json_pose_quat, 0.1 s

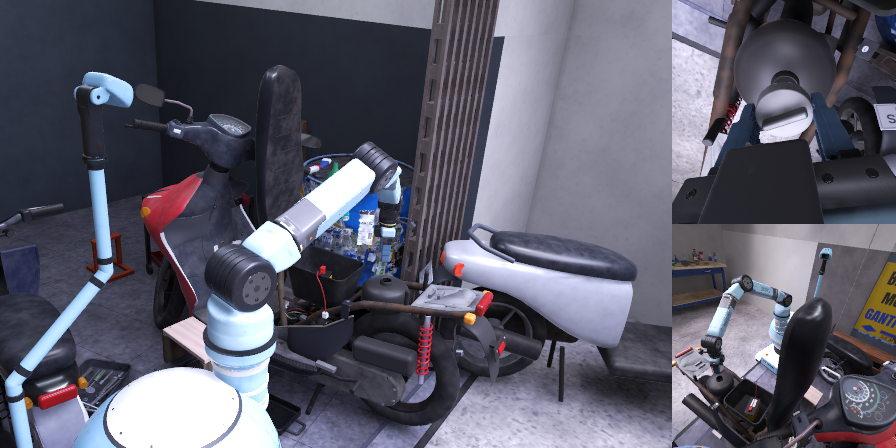R 965 141 749, -1 0 -100, 73 69 -1, 54. Camera -631 -955 1674, 70 59 -39, 66 -74 7
{"arm": {"position": [0.965, 0.141, 0.749], "rotation": [0.003, -0.395, -0.919, 0.002], "gripper": 0.054}}

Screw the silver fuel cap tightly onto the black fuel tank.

{"arm": {"position": [0.972, 0.132, 0.718], "gripper": 0.045}}
